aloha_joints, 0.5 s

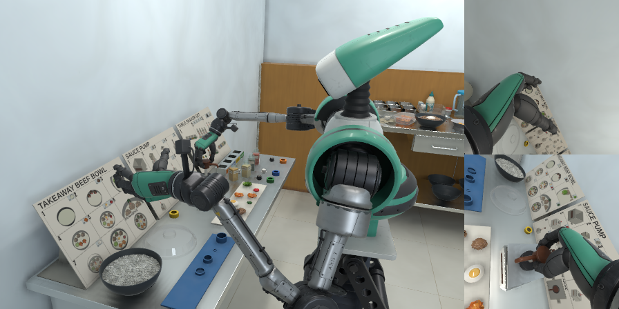R joints 63 58 -61 53 110 -67 -66, 550 -445 185, 0 0 -100, 66 75 0, 24, tips 15 26 124, 24 64 125, 6 66 125, -10 43 56, -22 42 51. L joints 7 22 22 134 53 -62 94, 478 248 471, 56 -83 10, -81 -51 28, 96, tips 15 12 123, 21 -106 124, 4 -106 125, -13 -107 122, -28 -104 102. Torso joints 414. Base. Camera 83 987 797, 22 -91 -35, -97 -24 1
[0.118, 0.379, 0.377, 2.333, 0.933, -1.078, 1.633, 1.00, 0.015, 0.012, 0.123, 0.021, -0.106, 0.124, 0.004, -0.106, 0.125, -0.013, -0.107, 0.122, -0.028, -0.104, 0.102, 1.102, 1.020, -1.071, 0.919, 1.913, -1.175, -1.152, 0.25, 0.015, 0.026, 0.124, 0.024, 0.064, 0.125, 0.006, 0.066, 0.125, -0.010, 0.043, 0.056, -0.022, 0.042, 0.051, 0.414, 0.000, 0.000, 0.000]

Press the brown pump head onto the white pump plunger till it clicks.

[0.123, 0.380, 0.370, 2.330, 0.927, -1.078, 1.636, 1.00, 0.015, 0.012, 0.123, 0.021, -0.106, 0.124, 0.004, -0.106, 0.125, -0.013, -0.107, 0.122, -0.028, -0.104, 0.102, 1.081, 0.998, -1.068, 0.883, 1.915, -1.160, -1.177, 0.09, 0.016, 0.048, 0.118, 0.022, 0.055, 0.122, 0.006, 0.054, 0.120, -0.010, 0.043, 0.056, -0.021, 0.042, 0.051, 0.414, 0.000, 0.000, 0.000]
